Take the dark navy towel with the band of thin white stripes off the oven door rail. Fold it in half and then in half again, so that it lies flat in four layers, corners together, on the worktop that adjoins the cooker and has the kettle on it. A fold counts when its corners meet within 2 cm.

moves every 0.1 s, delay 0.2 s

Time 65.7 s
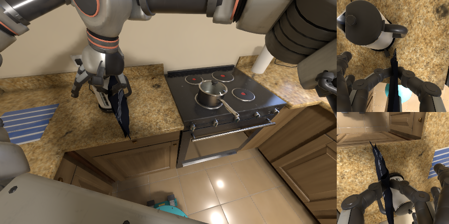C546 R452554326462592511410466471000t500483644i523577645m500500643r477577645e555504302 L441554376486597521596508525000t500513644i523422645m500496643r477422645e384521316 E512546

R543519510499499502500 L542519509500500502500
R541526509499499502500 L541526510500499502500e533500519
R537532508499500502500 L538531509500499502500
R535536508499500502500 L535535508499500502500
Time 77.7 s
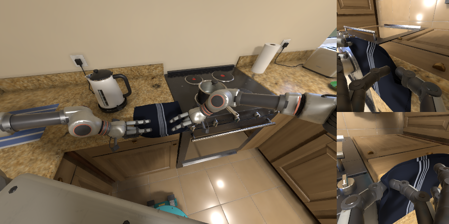C546 R523622343447585506418451470000t500483644i523577645m500500643r477577645e623553298 L464621329566570528428570496011t500515644i523406636m500487646r477405636e352557281 E512546

L499500506t500498500i500493494m500502500r500492493
L499500505t500495500m500505500
L499501502
L499501500t500496500m500505500r500497497
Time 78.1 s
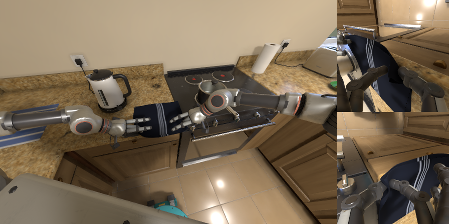C546 R523622343447585506418451470000t500483644i523577645m500500643r477577645e623553298 L463621332566570528428570496016t500517645i523401632m500484646r477401632e352557282 E512546

Lt500495500m500505500
Lm500505500
Lt500495500m500505500
Lt500495500m500505500
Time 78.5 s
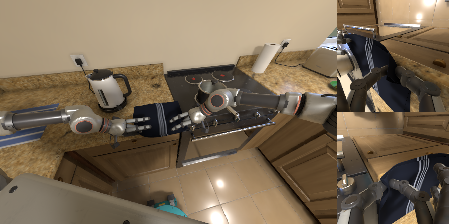C546 R523622343447585506418451470000t500483644i523577645m500500643r477577645e623553298 L463621332566570528428570496005t500512645i523397629m500490647r477401632e352557282 E512546

Lt500495500m500506500
Lt500494499m500507499
Lt500497499m500504498
Lt500491496i500501501m500514494r500498498
Lt500485493i500505504m500522489r500501501
Lt500482491i500508507m500527485r500504503
Lr500506504
